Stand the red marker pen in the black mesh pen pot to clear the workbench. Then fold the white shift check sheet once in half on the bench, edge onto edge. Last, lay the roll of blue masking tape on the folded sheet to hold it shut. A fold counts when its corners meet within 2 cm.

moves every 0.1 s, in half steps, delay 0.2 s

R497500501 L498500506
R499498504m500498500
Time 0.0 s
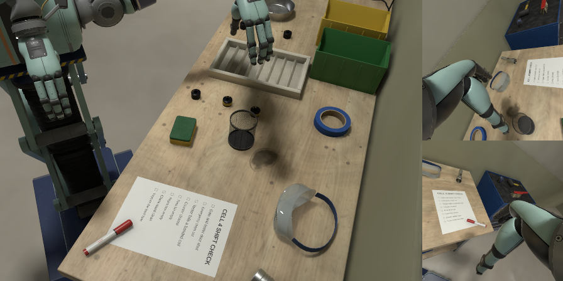C550 R421653410500600500540500408096t515488623i521606624m504606625r487607622e337593399 L525639437500600500460500592096t515512623i521394624m504394625r487393622e505629535

Ri498500500m500481499r500489501
Ri496500500m500456485r500458494
Ri495500500m502445462r502437467
Rm502459456r503450448
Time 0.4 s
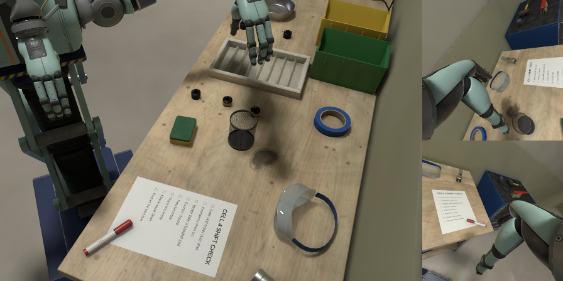C550 R421653410500600500540500408096t515488623i520606624m504594625r487599622e336593399 L525639438500600500460500592096t515512623i521394624m504394625r487393622e505629535

Ri498500500m502483469
Rr501496479
Rm500499494r500499493
Ri499500500m500500496r500500495
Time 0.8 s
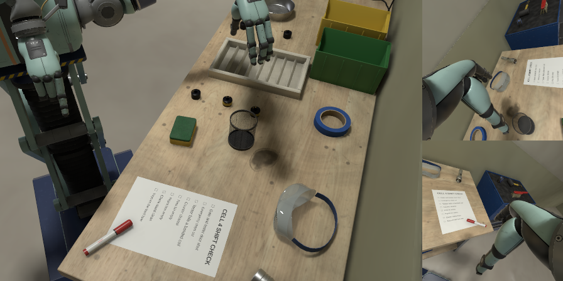C550 R421653410500600500540500408071t515488623i516605624m506544579r490540571e336593399 L525639438500600500460500592096t515512623i521394624m504394625r487393622e505629535

R497510501498492499500t500503501i500497501m500500497 L498514506494500498500t500497501i500502501m500501500r500501500
R499528497499478497500t500508502i500492502m500500497r500500497 L501538504487500494500t500492502i500504501m500502500r500504500
R500538494499470497500t500501500i500499500m500500499r500500499 L501558504480500492500t500498501i500503501m500503500
R500536492499470497500t500499500 L500564500476502490500t500493502i500504501m500504500r500502500
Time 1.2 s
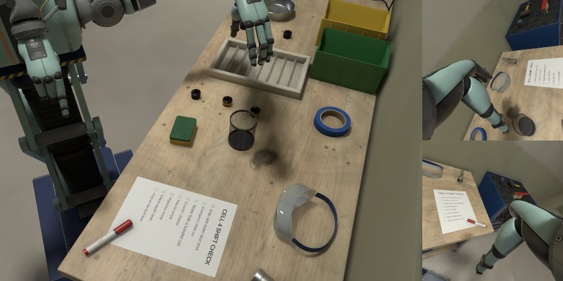C550 R420655410500600499544499410069t515489623i515604624m506544575r490540566e336594398 L525641437501600497460503592096t515511624i521396625m504394625r487394622e506631535

R500534494499472497500t500499500i500501500m500500501 L497566495474502490500t500501500i500502500m500501500r500501500e508636480
R498536493499468497500t500500501i500500501 L495572490473500487500i500501500r500502500
R496542492497464497500t500502501i500498501 L488578486469500484500t500497500i500501500m500501500r500504500
R496546492497464495500 L481572481465502483500t500502500i500499500m500501500r500501500
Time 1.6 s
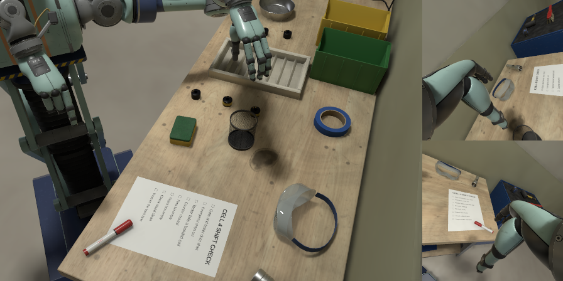C550 R421663407502600498562498422067t515491624i515602625m506544574r490540566e332601392 L526654435509597479461523589092t515506625i521400626m504397625r488397622e510663531

R499548491497462495500t500502500 L475568478465502485500t500499500i500503500m500504500r500503500
R499546489499462497500t500503501i500499501 L471564472472498489500t500498499i500504500m500505500r500504500
R499546489499462497500t500509502i500492502m500500498r500501499e470556470 L463562463481496492500m500505500r500505500
R499546491497462497500t500502500i500499500m501500500r500501501 L448554450499492502500t500496500i500504500m500505500r500505500
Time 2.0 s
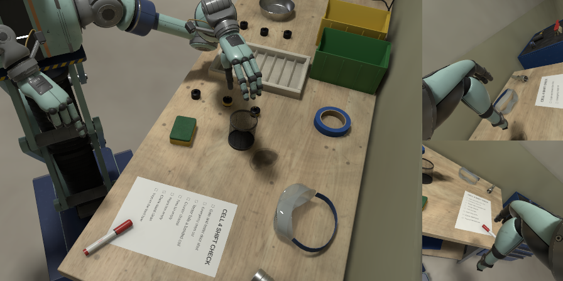C550 R421673405505600497581494442064t515493624i515601625m506544574r490540566e326610385 L523669430519588456465548580090t515506625i521402626m504400625r488401622e500694529

R497546491497464495500t500502501i500497501r500500501 L437544439515488511500t500495500i500504500m500505500r500504500
R497554489497474491500t500495499i500504499m500500501 L432530435522488515500t500494500i500504500m500505500r500505500e555450418
R496566484496484486500t500499499i500499499 L433520439521488515500i500504500m500505500e543460394
R496580484493492481500t500501499i500500499 L432512441519488512500t500496500i500504500m500505500r500505500e522484367
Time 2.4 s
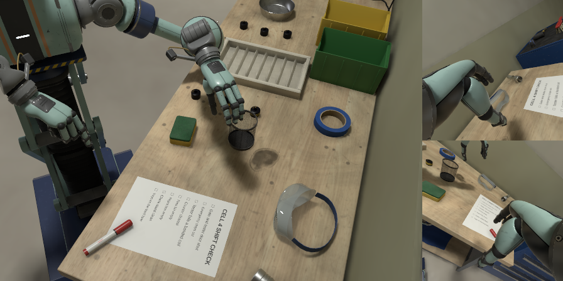C550 R421685401510599496594490467059t515496625i515598626m507544574r490540566e319623379 L510681416518591462457542579076t515498624i521408626m504407625r488408622e500698521

R495592482493496475500i500500499 L427504438519488512500t500497500i500504500m500505500e502500339
R495592482492500472500t500504500i500501499 L423498436519490512500t500495500i500504500m500505500r500505500
R496576486494500477500t500505500i500498498 L436494449516494509500i500504500m500504500
R498556493495500484500t500505500i500497498 L452496464510496507500t500494500m500502500
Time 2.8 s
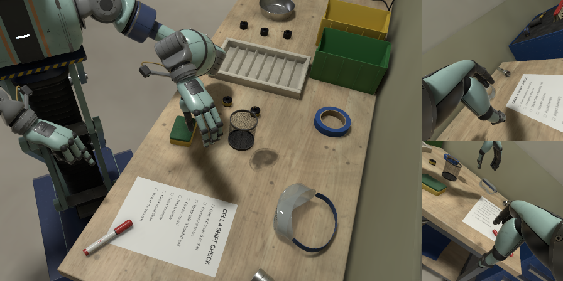C550 R421701397523597493593476472056t515497624i515593627m506544574r490540566e314638375 L497683405513596475447528580067t515494624i521412626m504412625r488412622e503696502

R501544498494500486500t500502500i500509498 L462498474508496507500t499500500i500499500
R502542501496500486500t500513500i500496501m500500499r500500499e478590510 L464498474508496507500t500501500i500501500e481490431
R504540499497500489500t500502500i500497500m500499500r500501500e472620523 L467498473506496506500t500498500i500503500m500503500r500503500e488482444
R501536496497500491500t500502500i500492499m500499500r500501500e469638539 L470500476505498504500t500495500i500502500m500501500e492480458
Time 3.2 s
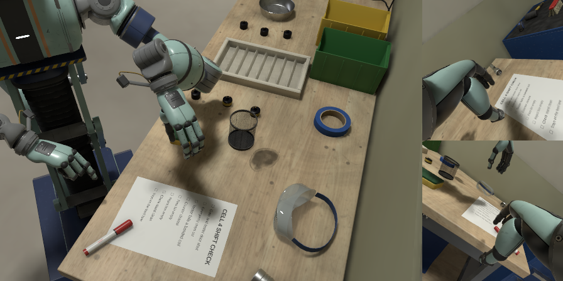C550 R421713395535593489589463473052t515503625i515597626m506544574r490540566e309658375 L486683397509598484443518580061t515490624i521414626m504415625r488415622e499694481

R501530498497500491500t500503500i500502500m500500501e471638552 L473500479505498504500t501483498i500507499m500505499e493482462
R499530502497500491500t501519498i501488500m500500498r500500498e475632561 L476500484505496504500t500499500i500502500m500501500e492480464
R501530503497500491500t500499500i500499500m500501500r500499500e483620568 L478502485507496504500m500501500e490482464
R500530500497502491500i500502499e488606572 L476500484507498504500e490484465
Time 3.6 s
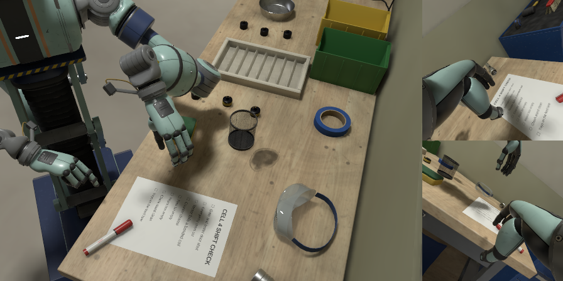C550 R422720394541590488586457474042t515509625i515590626m506543574r490541566e302685382 L480683391507599489440513579047t515481624i521420625m504419625r488418622e498690472

R500530500497502491500i499504499m500500501e495588570 L474500482505498504500i500499500e490484465
R500536500497500491500t500497500i500499499e498584575 L467508473506496506500t500499500i500502500m500502500r500503500e487480460
R504544501497500489500e502584587 L449524455510494507500t500494500i500503500m500501500e481470446
R501546503497502489500i500499500e504568581 L434542442510494507500t500499500i500501500r500501500e477464440
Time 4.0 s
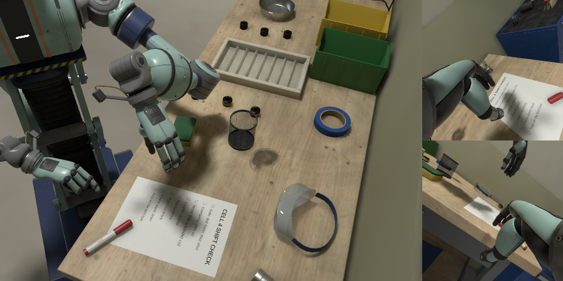C550 R423726393547587485583451474043t515507625i515587626m506544574r490540566e298708398 L475684387504600494438508578054t515487624i521419626m504418625r488418622e497686466

R499528502e505534544 L433560439t500498500i500503500m500503500r500502500e474478450
L439574446501498503500t500496500i500505500m500505500r500505500e466508460
L448584452e460530467
L457580462t500496500i500505500m500505500r500505500
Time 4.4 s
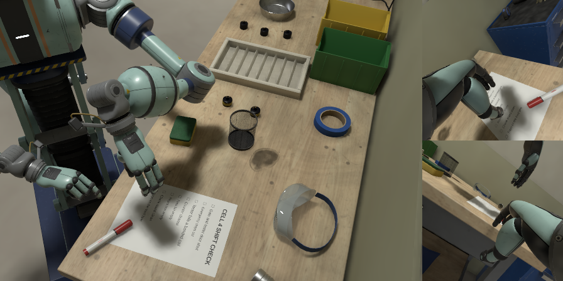C550 R423733392552584484580446475041t515508625i515586625m506543574r490540566e297722414 L462694376500600500435500576048t515484624i521422626m504421625r488421622e493680456

L467566471t500496499i500504499m500501500
L474544482t501486497i500509498m500504499
L487520494t500499500i500501500m500502500
Lt500496500i500502500m500502500
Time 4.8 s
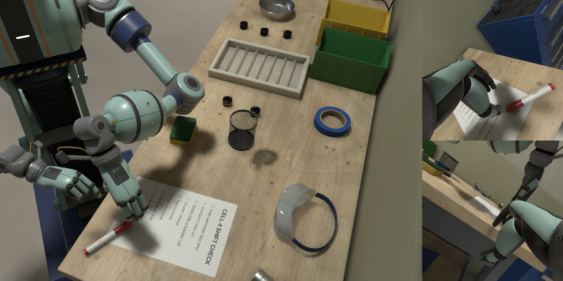C550 R423733392552584484580446475041t515508625i515586626m506543574r490540566e298722414 L454710368500600500435500576036t515478624i521428625m504426625r488427622e486687451

Lt499507502i500496501m500500501
hold
L497498501
hold
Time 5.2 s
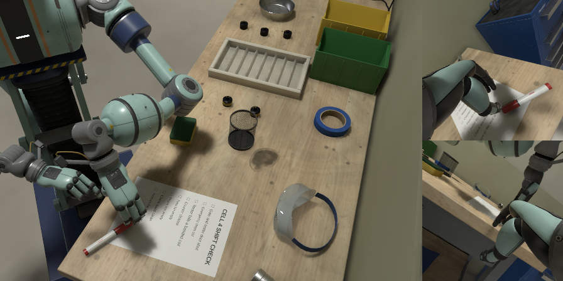C550 R423733392552584484580446475041t515508625i515586626m506543574r490540566e298722414 L453711367500600500435500576034t515477625i521429625m504428625r488427622e485688451

R498498506
hold
R498498506
hold
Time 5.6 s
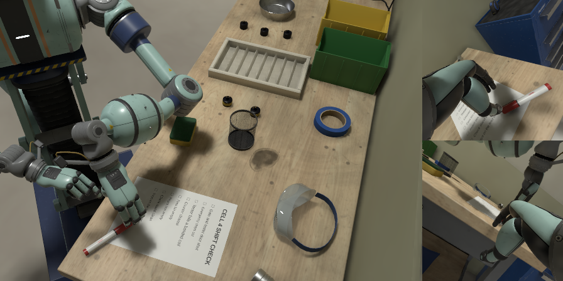C550 R423733393552584484580446475041t515508625i515586626m506543574r490540566e298722414 L453711367500600500435500576036t515479625i521428625m504428625r488427622e485688451

hold
L499510504
L499526504
L499540504
L499544502
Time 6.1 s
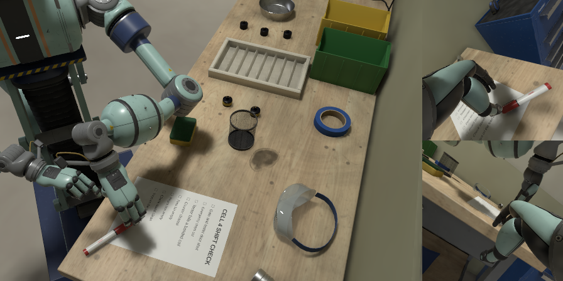C550 R423733393552584484580446475041t515508625i515586626m506543574r490540566e297722414 L453713367500600500435500576036t515479625i521428625m504428625r488427622e485688451

L499540502
L499532502
L499518504500500500500
hold
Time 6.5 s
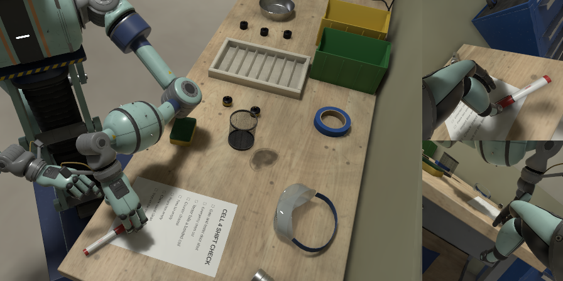C550 R423733393552584484580446475041t515508625i515586626m506543574r490540566e297722414 L453722367500600500435500576036t515479625i521428625m504428625r488427622e484693453

hold
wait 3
L497494503
hold
hold
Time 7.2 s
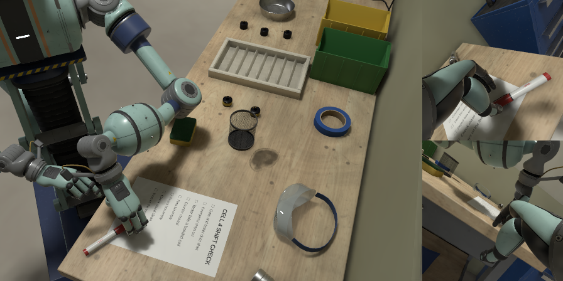C550 R423733393552584484580446475041t515508625i515586626m506543574r490540566e297722414 L453723367500600500435500576036t515479625i521428625m504428625r488427622e484694454

L499498504
hold
L499500504t500499500r500501500
L497504503
L497508503
L495508503501502498500
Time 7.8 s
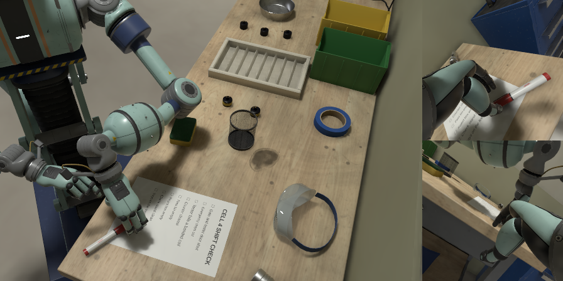C550 R423733393552584484580446475041t515508625i515586626m506543574r490540566e297722414 L453723367500600500435500576036t515479625i521428625m504428625r488427622e484694454

L495510503
L495510503t500498500i500502500m500502500r500502500
L497510503t500495499
L499510502t500499500m500502500
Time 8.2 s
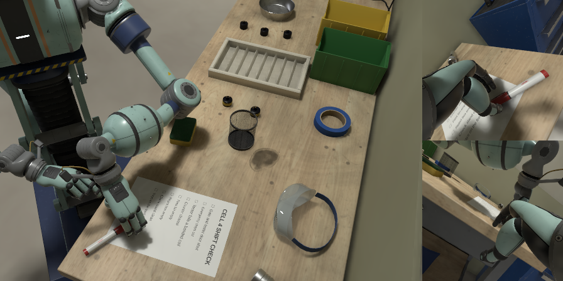C550 R423733393552584484580446475041t515508625i515586626m506543574r490540566e297722414 L452726367501600500436500577035t515478625i521428625m504428625r488428622e484694454

L499510502
L499510504t500499500r500502500
L499510504t501494499i500503500m500502500
L499510502t500499500i500501500r500501500
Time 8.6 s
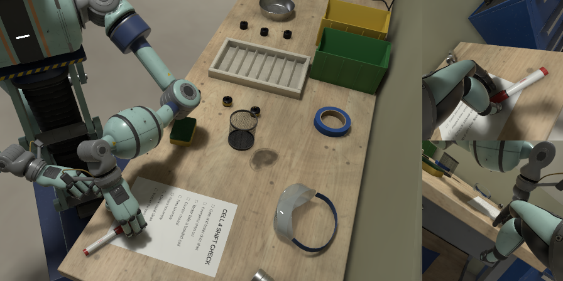C550 R423733393552584484580446475041t515508625i515586626m506543574r490540566e297722414 L452728367500600500436500577031t515476625i521430625m504430625r488430622e483696455

R499498502 L499498504i500501500
L499498504
hold
hold
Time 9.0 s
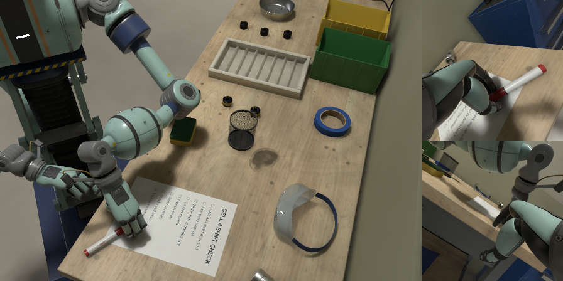C550 R423733393552584484580446475041t515508625i515586626m506543574r490540566e298722414 L452729367500600500436500577028t515474625i521431625m504432625r488431622e483696455

hold
hold
Lt500499500m500501500
L497498501t500495500i500504500m500504500r500504500
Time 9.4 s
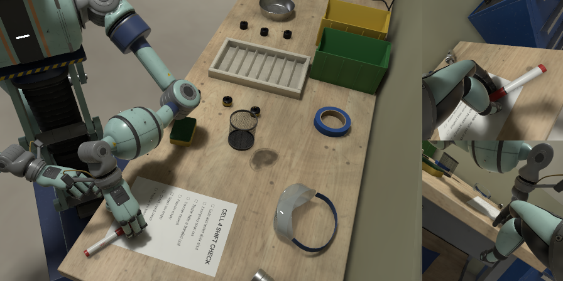C550 R423733393552584484580446475041t515508625i515586626m506543574r490540566e298722414 L452729367500600500436500577028t515475625i521431625m504432625r488431622e483696455

L497496501t500492500i500507500m500507500r500507500
Lt500494500i500510500m500505500r500510500
Lt500494500i500505500m500506500r500505500
Lt500498499i500501499m500501499r500505500
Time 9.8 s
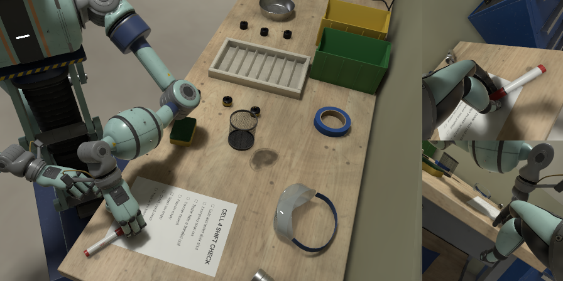C550 R423733393552584484580446475041t515508625i515586626m506543574r490540566e298722414 L452729367500600500436500577018t515470625i521436626m504437626r488436622e483696455

Lt501492498i500503499m500502499r500503500
Lt501486495i500507497m500503498
Lt502482494i500510497m500505498
Lt501484495
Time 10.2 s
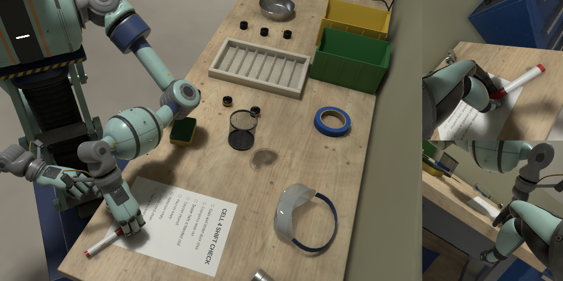C550 R423733393552584484580446475041t515508625i515586626m506543574r490540566e297722414 L452729367500600500436500577015t515468625i521438625m504438625r488442622e483696455

L499496504i499511497m500506498r500501500
L499492504
L499476502
L501454504
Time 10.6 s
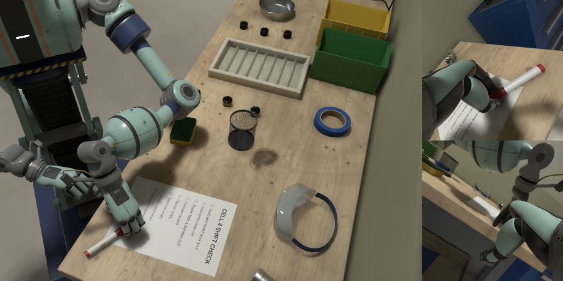C550 R423733393552584484580446475041t515508625i515586626m506543574r490540566e297722414 L452728367500600500436500577013t515467624i521439626m504438625r488443622e483696455

L505426510503500497500
L515410519507500492500
L525404529510502486500
L534408538516502482500e519436481
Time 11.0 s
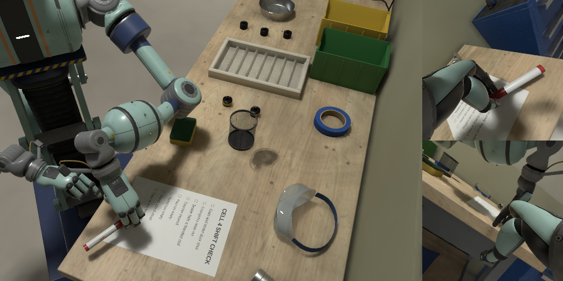C550 R423733393552584484580446475041t515508625i515586626m506543574r490540566e297722414 L453717368502600502436500577013t515467624i521439626m504439625r488444622e484693453

L543412545517500480500e531414489
L547418550517500480500e540398500
L553430558519500481500e542398513
L560444565519500481500e542406528
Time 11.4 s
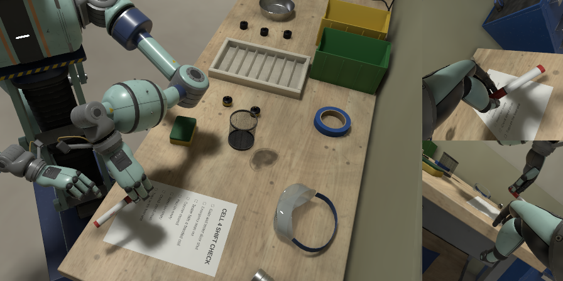C550 R423733392552584484580446475041t515508625i515586626m506543574r490540566e298722414 L462699376515598511437501577013t515467624i521439626m504439625r488444622e489679451

R499498504 L565456568517500480500e541418542
L569468569517500480500e536432547
Re510496488 L572474572519500481500e532442552
L571478574519500481500e529456555
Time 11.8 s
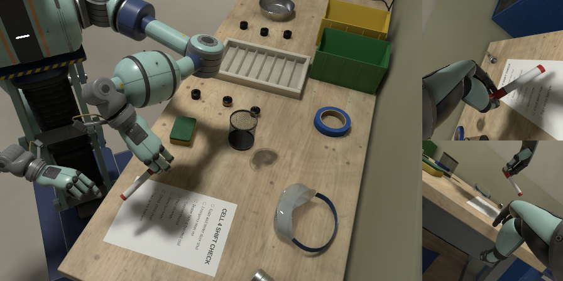C550 R423733393552584484580446475041t515508625i515586626m506543574r490540566e297722414 L476688390530593523437501578013t515467624i521439626m504439625r488444622e500659458

L570476572516500482500e525460556
L570478572516500482500e519464554
L571478574517500480500e516468555
L571476574517500480500e516480557
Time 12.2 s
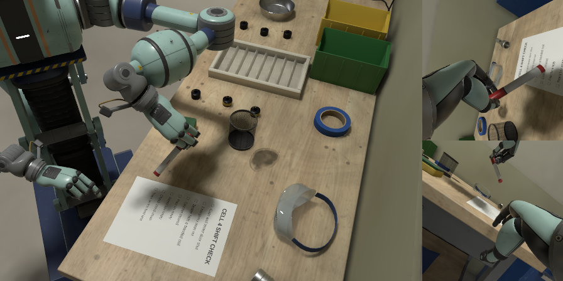C550 R423733393552584484580446475041t515508625i515586626m506543574r490540566e297722414 L494682407544583535437500578013t515467624i521439626m504439625r488444622e509646476

L570476572516500482500e512482556
L569480574516500482500e511492558
L571478574517500480500e509502557
L573480575517500480500e507506559
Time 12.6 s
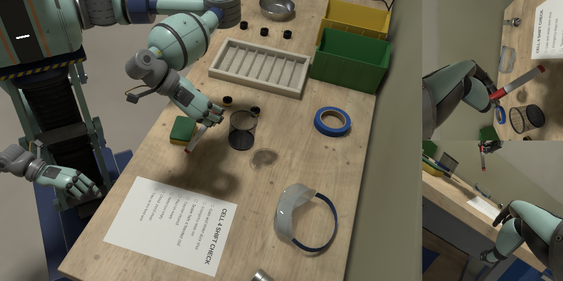C550 R423733393552584484580446475041t515508625i515586626m506543574r490540566e297722414 L510678422555571544438500578013t515467624i521439626m504439625r488444622e512642492

L573486575517500480500
L571490574517500480500
L571498574517500480500
L569506569515500479500
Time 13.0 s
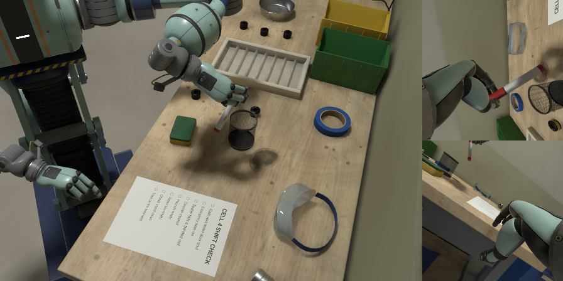C550 R423733393552584484580446475041t515508625i515586626m506543574r490540566e297722414 L524674435564558551438500578013t515467624i521439626m504439625r488444622e514643505

L557512560514500483500
L541512544510502488500
L520506523
L506500508501500498500
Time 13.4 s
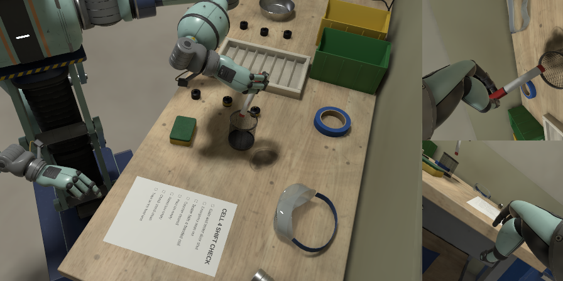C550 R423733393552584484580446475041t515508625i515586626m506543574r490540566e297722414 L538675449570544556438500578013t515467624i521439626m504439625r488444622e513649521

L497498501
hold
hold
hold
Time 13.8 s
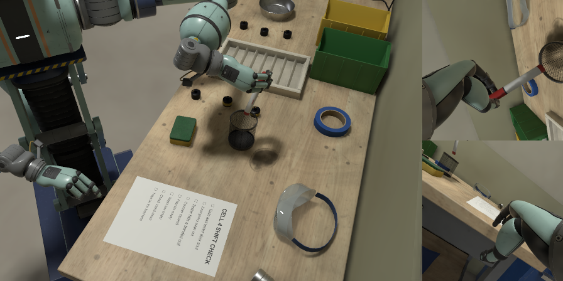C550 R423733393552584484580446475041t515508625i515586626m506543574r490540566e298722414 L539676450571542556438500578013t515467624i521439626m504439625r488444622e512650524

L499518504
L497540501
L496560499
L492570498
L487574494e508504448
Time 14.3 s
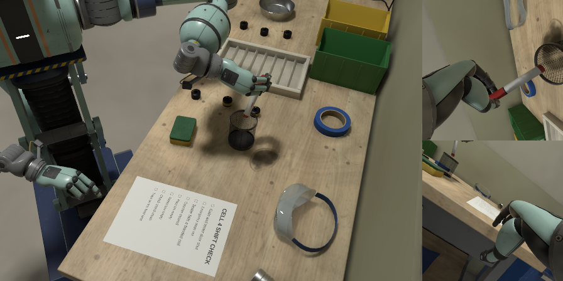C550 R423733393552584484580446475041t515508625i515586626m506543574r490540566e297722414 L539680450571542556438500579013t515467624i521439626m504439625r488444622e512651524

L486572491e509504444
L487562494e511506445
L490548497500500500500e507506452
L494526498
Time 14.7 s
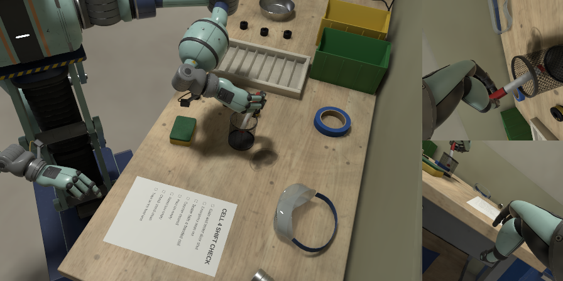C550 R423733393552584484580446475041t515508625i515586626m506543574r490540566e297722414 L537695448571542556438500578013t515467624i521439626m504439625r488444622e513652519

hold
hold
hold
L499500504
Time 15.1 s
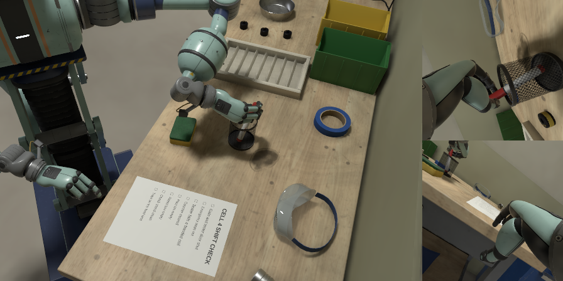C550 R423733393552584484580446475041t515508625i515586626m506543574r490540566e297722414 L536702447571542556438500578013t515467624i521439626m504439625r488444622e514653515

L497504501
L497508501
L497510501
L497510501
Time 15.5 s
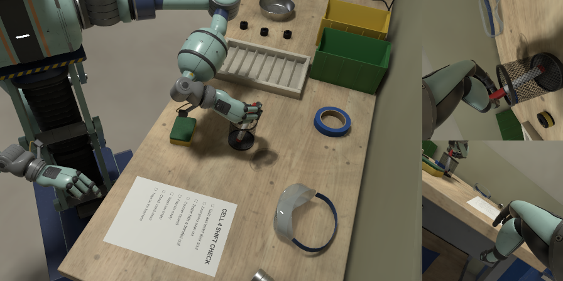C550 R423733393552584484580446475041t515508625i515586626m506543574r490540566e297722414 L536703447571542556438500578013t515467624i521439626m504439625r488444622e514654515

L497510501
R499498502 L499498504
R499498502 L499496504t502485495i500511495
hold
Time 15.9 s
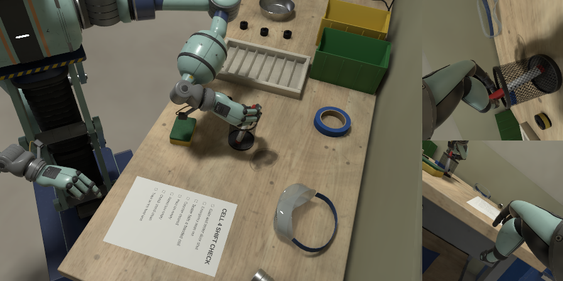C550 R423733393552584484580446475041t515508625i515586626m506543574r490540566e297722414 L536704447571542556438500578013t514467624i520439626m504438625r488444622e514654514

hold
hold
hold
Lt501486496i500510497
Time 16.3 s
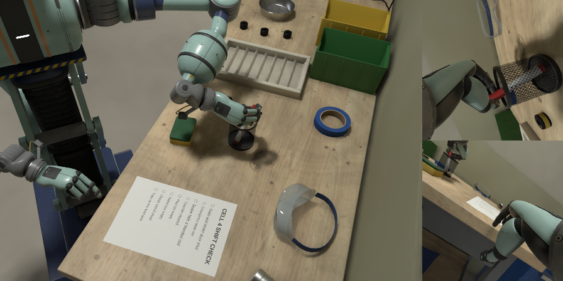C550 R423733392552584484580446475041t515508625i515586626m506543574r490540566e297722414 L536704447571542556438500578013t514467624i521439625m504439625r488444622e514654514

L499494502t501493498i500505499m500503499
L499490502t500501500i499500500m500500501
Li500499500m500499500r500499500
L499496504
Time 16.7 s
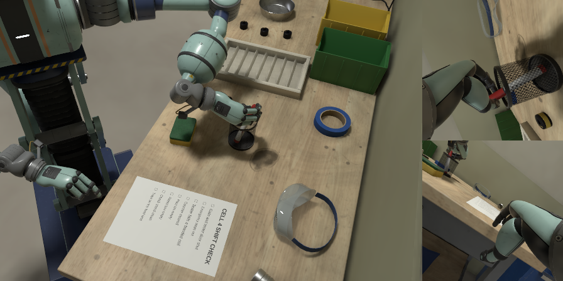C550 R423733392552584484580446475041t515508625i515586626m506543574r490540566e297722414 L536704447571542556438500578014t514468624i521439625m504438625r488444622e514654514

Lt500500499i500499500m500499500r500498500
Lt500501500i500499500m500498500r500497500
Lt500506500i500495500m500494500r500494500
Lt500507500i500493500m500494499r500491500
